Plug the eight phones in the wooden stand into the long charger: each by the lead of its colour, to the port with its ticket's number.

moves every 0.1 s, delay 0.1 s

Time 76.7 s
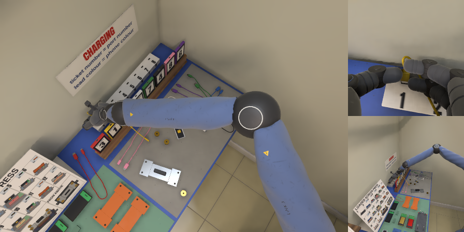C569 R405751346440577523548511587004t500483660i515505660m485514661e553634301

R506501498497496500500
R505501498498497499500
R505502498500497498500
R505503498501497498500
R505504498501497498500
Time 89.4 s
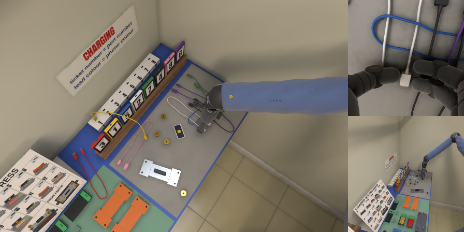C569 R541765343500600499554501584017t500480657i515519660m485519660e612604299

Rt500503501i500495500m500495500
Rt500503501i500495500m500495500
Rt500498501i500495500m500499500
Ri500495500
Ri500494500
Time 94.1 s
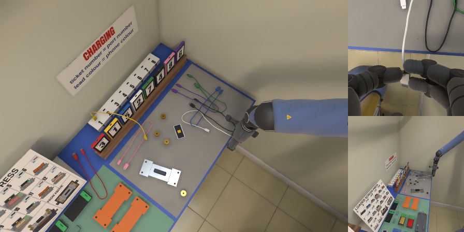C569 R571740315500600500559500581004t500483659i515505660m485515661e643578273

R509478482e525502491
R504482489e535521504
R502484492e540535512
R501483492e537537513
R499476490e533538512
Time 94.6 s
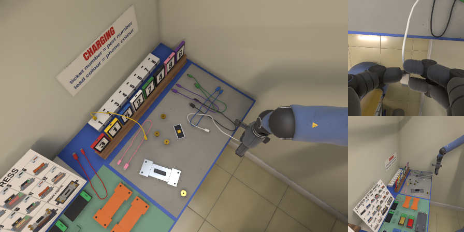C569 R574730308499600500559501581004t500483659i515505660m485515661e663587271

R496465488e530538511
R493457487e521531510
R491455487e510519508
R487455486500500499500e500508506
R483455486e492498505
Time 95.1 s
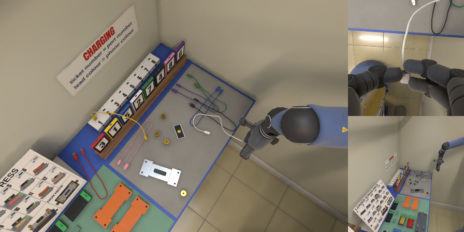C569 R571709302499600501559500581004t500484659i515505660m485514661e676600273

R478453487500500500500e486489502
R474452488500500501500e481482500
R471452488500500501500e478479499
R468452488501500501500e475478499
R467452488501500501500
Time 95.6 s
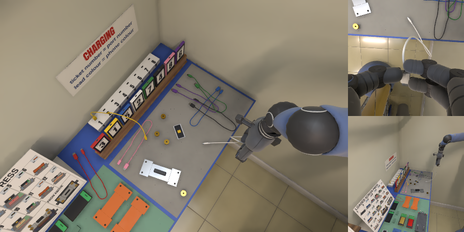C569 R558684296497600502559500581004t500483659i515505660m485514661e668590271

R467453489501500502500
R466455489
R465458489500500502500
R463465489501500502500
R461470490501500502500
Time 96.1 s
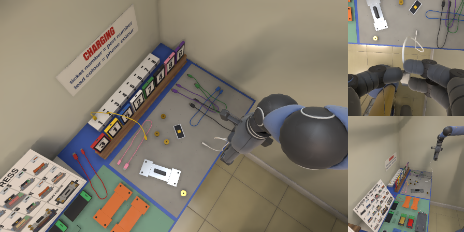C569 R540661291495600505559499581004t500483659i515505660m485514661e654578268

R459475491501500502500
R458479492501500503500
R459482491501500503500
R461483491501500503500
R464483491
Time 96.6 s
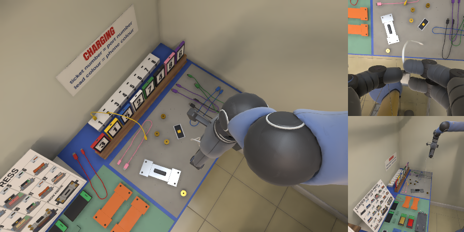C569 R518651287491599507559500580004t500484659i515505660m485514661e636570268

R469485492501500502500
R477489494
R486492496501500502500
R494495497
hold
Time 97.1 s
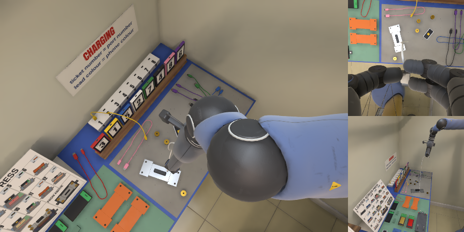C569 R507646285489599508559500580004t500484659i515505660m485514661e627567267

hold
R501499499
hold
hold
hold
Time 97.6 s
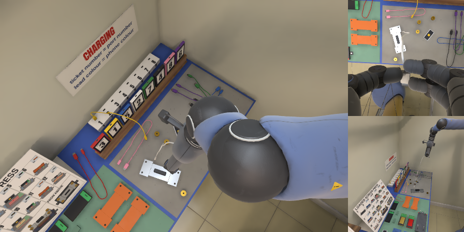C569 R506646285489599508559500580004t500483659i515505660m485514661e627567267

hold
hold
hold
hold
hold
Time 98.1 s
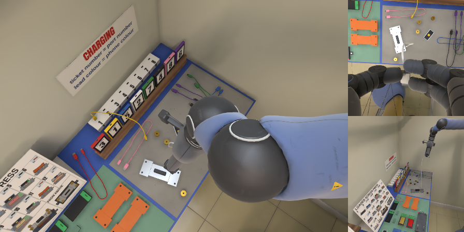C569 R507646285489599508559500580004t500483659i515505660m485514661e627567267

hold
hold
hold
hold
hold
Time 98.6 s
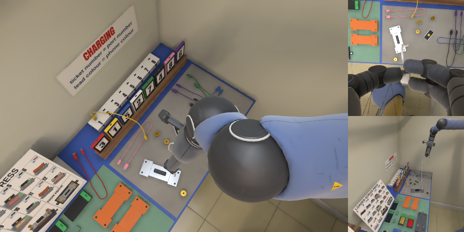C569 R507646285489599508559500580004t500483659i515505660m485514661e627567267

hold
hold
hold
hold
hold
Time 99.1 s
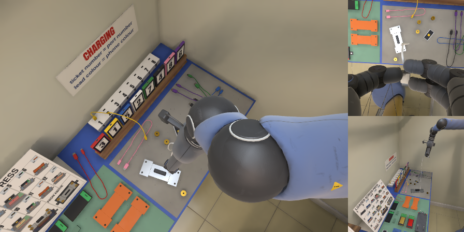C569 R507646285489599508559500580004t500484659i515505660m485514661e627567267

hold
hold
hold
hold
hold
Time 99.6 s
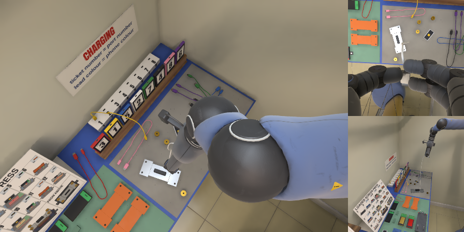C569 R507646285489599508559500580004t500483659i515505660m485514661e627567267

hold
hold
hold
hold
hold
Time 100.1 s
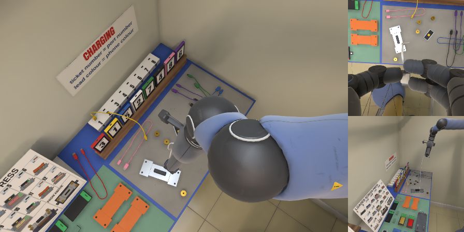C569 R507646285489599508559500580004t500483659i515505660m485514661e627567267

hold
hold
hold
hold
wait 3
R500501499
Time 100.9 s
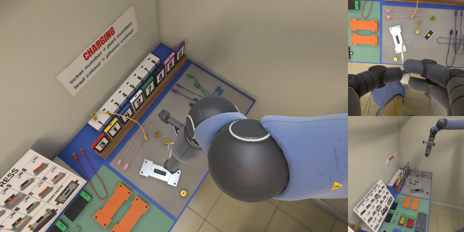C569 R507646285489599508559500580004t500483659i515505660m485514661e627567267

R499503500501500501500
R496507502
R493511504501500502500
R487514507502499503500
R482514511502499503500
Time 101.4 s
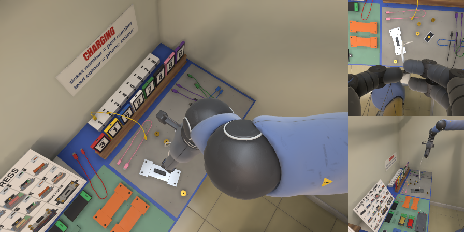C569 R504650286487599509559500580004t500483659i515505660m485514661e625570271

R475512516503500503500
R470511519503500504500
R466511521503500505500
R464512523504500505500
R461513525504500506500
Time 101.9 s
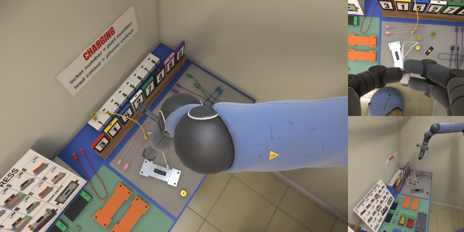C569 R488658297481597513559500581004t500483659i515505660m485514661e613574277

R459514525504500506500
R458516525504500506500
R458517524505500506500
R459519523505500506500
R461521522504500506500
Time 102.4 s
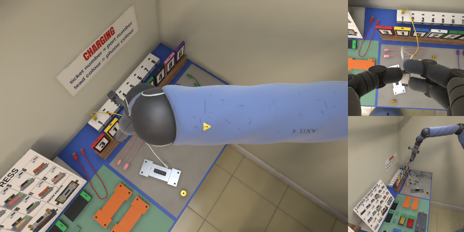C569 R464668311474594520559500581004t500484659i515505660m485514661e596581283

R462523522504500507500
R462526522505500507500
R462529521505500507500
R463529520504500506500
R468526518504500506500
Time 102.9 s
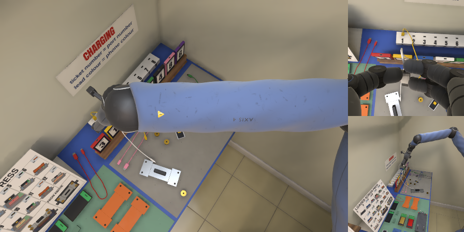C569 R443683323465590526559500581004t500484659i515505660m485514661e580591288

R475522515504500505500
R483514510503500504500
R489507505
R496501502501500502500
hold
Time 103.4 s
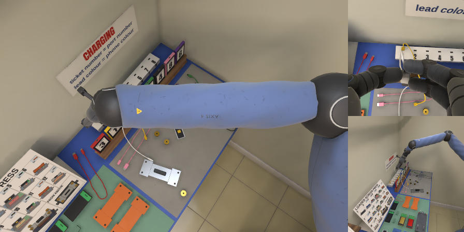C569 R432692330461587529559500581004t500483659i515505660m485514661e574596291

R501498499
R501498499500500501500
hold
hold
hold
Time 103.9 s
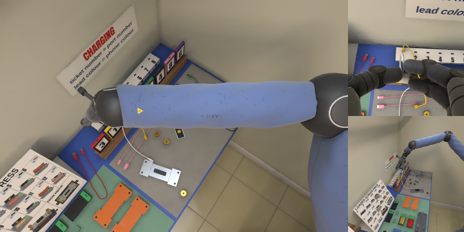C569 R432692330460587529559500581004t500483659i515505660m485514661e574597291

hold
hold
R502497498
hold
R501497499
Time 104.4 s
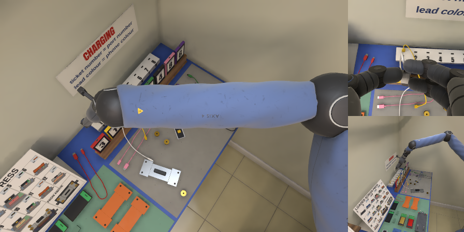C569 R432692330460587529559500581004t500484659i515505660m485514661e574597291

hold
hold
hold
hold
R502498500
